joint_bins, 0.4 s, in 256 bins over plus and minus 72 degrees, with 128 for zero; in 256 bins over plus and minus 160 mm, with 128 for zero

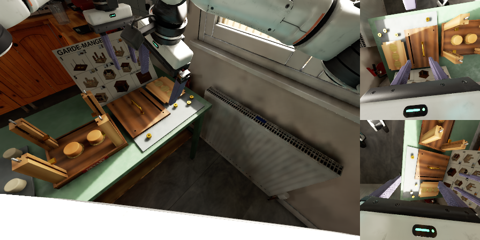R joints 98 4 -79 84 86 -86 122, 476 108 278, 22 26 -94, 61 71 34, 128. L joints 104 24 -97 43 -79 99 -112, 614 266 266, -2 -2 -100, -76 66 0, 61. Torso joints 403. Base. Head 6 53. Camera 144 7 544, 60 6 -80, 10 -99 0

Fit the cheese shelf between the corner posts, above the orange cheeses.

128 128 128 126 128 128 127 255 127 127 128 125 128 128 126 121 128 136 128 126 128 128
